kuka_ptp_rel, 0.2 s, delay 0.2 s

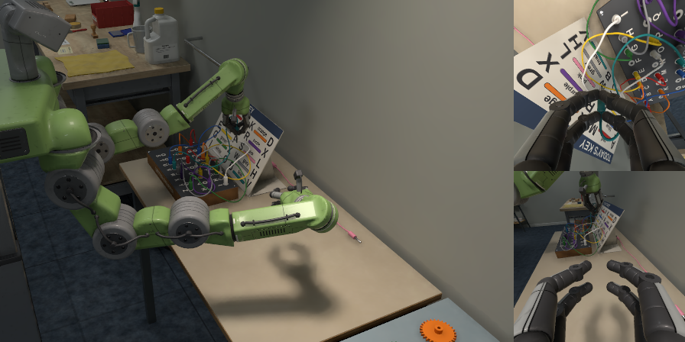R joints 23 27 58 14 119 -133 53, 635 -184 205, 17 92 -36, 98 -18 0, 21, tips 19 -18 147, 18 19 147, -18 18 147, -18 -19 147. L joints -2 44 40 39 37 -143 18, 696 260 218, 20 31 -93, -86 51 -1, 0, tips 18 4 146, 18 -6 147, -18 -5 146, -18 12 147. Torso joints 629. Base. Camera -60 -1360 1051, 40 78 -49, 89 -45 1

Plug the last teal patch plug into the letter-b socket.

R: GRIP(20.7)
L: PTP_REL {A1 6.97, A2 -7.10, A3 2.14, A4 9.67, A5 4.26, A6 3.43, A7 -17.85}
